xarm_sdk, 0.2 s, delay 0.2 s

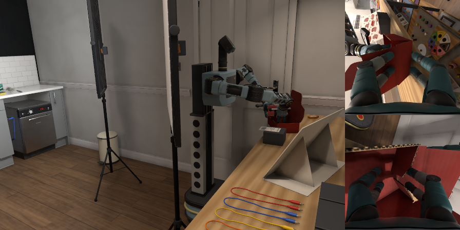R 414 152 871, -29 60 -75, -33 67 66, 48, tips 18 -51 131, 19 13 131, -19 13 131, -19 -51 131. L 350 220 878, 42 -82 -38, -17 33 -93, 34, tips 18 26 131, 19 -25 131, -19 -25 131, -19 25 131. Base. Camera 742 -1769 1392, -52 82 -25, 85 53 -4
right.set_servo_cartesian([414.3, 151.8, 870.6, 138.3, 0.2, -153.8])
right.set_gripper_position(363)
right.move_thumb(18.4, -51.0, 131.3)
right.move_index(18.6, 12.8, 130.5)
right.move_middle(-18.6, 12.9, 130.6)
right.move_ring(-18.6, -51.0, 131.5)
left.set_servo_cartesian([349.9, 220.2, 877.7, -112.1, 0.0, -152.8])
left.set_gripper_position(261)
left.move_thumb(18.4, 25.6, 130.9)
left.move_index(18.6, -24.9, 130.9)
left.move_middle(-18.6, -25.2, 131.1)
left.move_ring(-18.6, 25.1, 131.2)
base.move(0.0, 0.0, 0.0)

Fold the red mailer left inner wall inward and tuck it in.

right.set_servo_cartesian([420.1, 139.4, 875.5, 122.1, -0.1, -153.7])
right.set_gripper_position(352)
right.move_thumb(18.4, -51.2, 131.3)
right.move_index(18.6, 10.9, 130.2)
right.move_middle(-18.6, 10.8, 130.2)
right.move_ring(-18.6, -51.9, 131.5)
left.set_servo_cartesian([364.6, 194.9, 888.6, -117.3, -0.4, -153.3])
left.set_gripper_position(269)
left.move_thumb(18.4, 25.7, 130.8)
left.move_index(18.6, -25.9, 130.9)
left.move_middle(-18.6, -26.6, 131.0)
left.move_ring(-18.6, 25.2, 131.2)
base.move(0.0, 0.1, 0.0)
